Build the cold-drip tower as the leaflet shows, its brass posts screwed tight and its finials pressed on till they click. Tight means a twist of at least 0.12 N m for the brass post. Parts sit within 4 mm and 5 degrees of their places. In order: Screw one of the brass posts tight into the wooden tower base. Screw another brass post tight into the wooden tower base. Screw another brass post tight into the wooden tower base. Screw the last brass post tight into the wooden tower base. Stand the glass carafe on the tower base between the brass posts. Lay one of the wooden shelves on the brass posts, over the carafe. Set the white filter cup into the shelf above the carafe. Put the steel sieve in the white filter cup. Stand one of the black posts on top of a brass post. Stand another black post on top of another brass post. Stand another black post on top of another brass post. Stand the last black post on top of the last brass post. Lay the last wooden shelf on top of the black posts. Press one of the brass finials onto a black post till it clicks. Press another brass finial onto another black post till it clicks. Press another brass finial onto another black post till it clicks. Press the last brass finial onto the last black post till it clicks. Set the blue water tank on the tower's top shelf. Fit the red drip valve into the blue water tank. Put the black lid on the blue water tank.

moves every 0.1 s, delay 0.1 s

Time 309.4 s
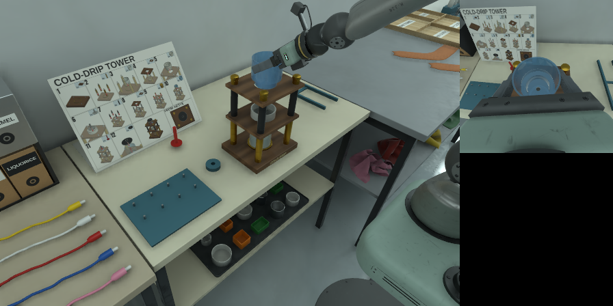C541 R526598453436558551562500578086e618512372

hold
R500501500
hold
R500501499
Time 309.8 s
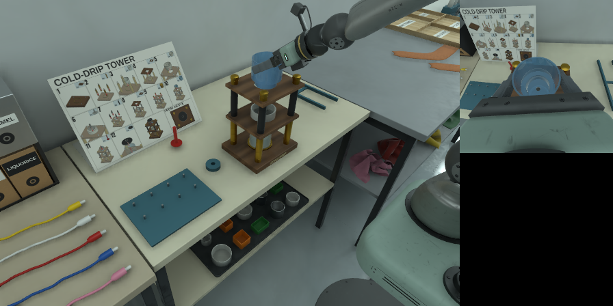C541 R526599453436558551562500578086e618512373

R500502500
R500503500
R500505500
R500505500e494500499
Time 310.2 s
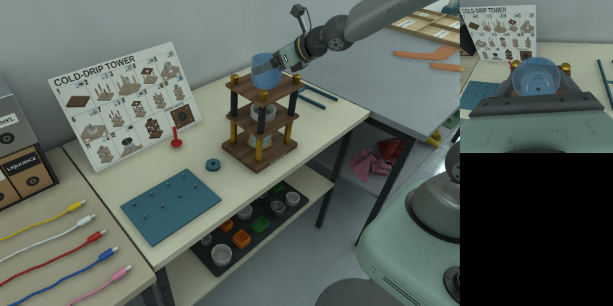C541 R526600453436558551562500578086e617512373

R500505500
R499505499
R501505501
R501505501
